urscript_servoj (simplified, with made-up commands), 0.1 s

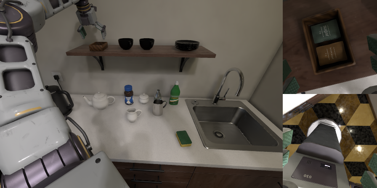R joints 146 17 -88 77 -38 115 -106, 353 8 676, 0 0 -100, 0 -100 0, 112. L joints 3 125 -9 52 118 -82 8, 417 870 551, 30 30 -91, 71 -70 0, 112. Torso joints 462. Camera 85 71 659, 56 63 -54, 75 -67 0
right: servoj([2.5478, 0.2968, -1.5358, 1.3506, -0.6561, 2.0108, -1.8477])
right: rq_move(0)
left: servoj([0.0557, 2.1866, -0.1569, 0.8996, 2.0615, -1.4396, 0.1322])
left: rq_move(0)
set_torso([0.462])

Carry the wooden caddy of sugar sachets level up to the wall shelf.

left: servoj([0.1544, 2.2064, -0.1948, 0.9716, 2.0415, -1.4733, 0.1602])
